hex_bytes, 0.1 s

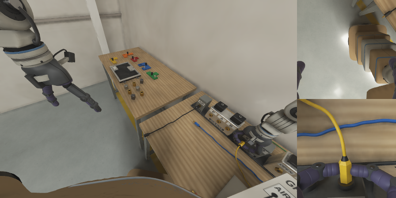R 487 553 184, -1 100 -1, -44 0 90, 10, tips 0 -15 130, 0 12 128. L -234 244 201, 0 100 0, 99 0 -15, 126, tips 0 75 146, 0 -74 147. Base. Camera 1452, 0 73 68, 100 0 0

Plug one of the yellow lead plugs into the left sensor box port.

800800800800800800E468007DE7FA80081B7F6800800800800800800000800800800800800800800800800
